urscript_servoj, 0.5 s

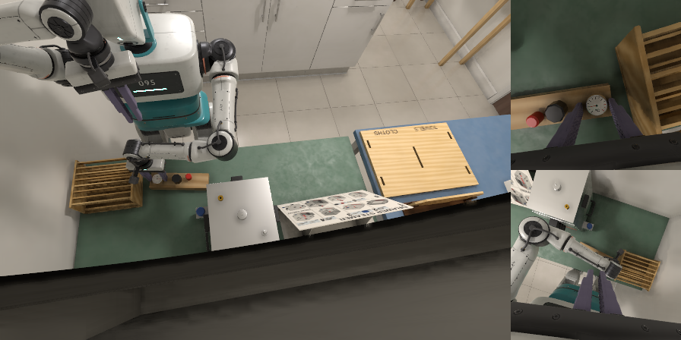R joints 145 18 -91 93 -40 98 -108, 302 -20 501, 8 4 -100, 15 -99 -3, 12. L joints 77 -4 -103 98 75 -80 95, 294 -88 47, 0 0 -100, -17 -99 0, 55. Torso joints 372. Base. Camera 723 187 1056, -37 14 -92, 18 98 8
servoj([2.5285, 0.3074, -1.5820, 1.6261, -0.7067, 1.7149, -1.8893]) # right
rq_move(231) # right
servoj([1.3481, -0.0641, -1.8045, 1.7138, 1.3145, -1.3908, 1.6590]) # left
rq_move(145) # left
set_torso([0.372])
set_base([0.000, 0.000, 0.0000])

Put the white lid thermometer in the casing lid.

servoj([1.3477, -0.0705, -1.8022, 1.7068, 1.3162, -1.3930, 1.6577]) # left
rq_move(233) # left
